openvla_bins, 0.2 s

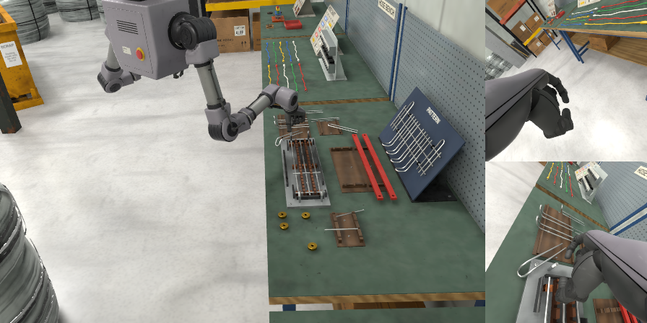R 222 -147 1863, 8 85 52, 39 -50 77, 22, tips 15 21 108, 23 72 109, 5 43 74, -11 40 66, -27 37 59. L -344 -452 2236, 7 85 52, -22 52 -82, 2, tips 15 -34 108, 22 -59 109, 5 -43 74, -11 -40 66, -27 -38 60. Base. Camera 955, -7 -85 -52

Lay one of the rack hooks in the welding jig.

129 113 151 127 122 124 59 128 128 128 128 128 128 128 128 128 128 128 128 128 128 128 128 128 128 128 128 128 5 128 128 128 128 128 128 128 128 128 128 128 128 128 128 128 128 128 128
